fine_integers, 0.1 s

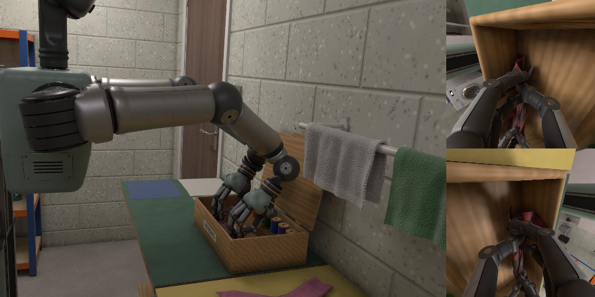R 530 -52 72, -55 9 -83, -83 -5 55, 0, tips 0 -1 142, 23 -8 143, 0 16 147, -23 3 144. L 532 109 70, -56 -8 -82, 83 -5 -56, 0, tips 0 2 145, 23 4 143, 0 -16 148, -23 4 145. Base. Camera 131 -1006 527, 33 92 -20, 94 -33 6
52982,-5161,7241,19467,-18945,-6781,0,0,-140,14183,2303,-778,14297,0,1559,14679,-2303,288,14450,53238,10881,7024,-19358,-18946,6809,0,0,194,14481,2303,376,14327,0,-1559,14799,-2303,375,14454,0,0,0

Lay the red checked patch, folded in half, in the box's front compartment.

53288,-5232,7051,19564,-19034,-6609,0,0,700,13704,2303,-773,14304,0,626,14354,-2303,85,14350,53573,10856,6833,-19491,-19037,6704,57,0,-1330,13558,2303,402,14315,0,-133,14324,-2303,791,14192,-7,20,2
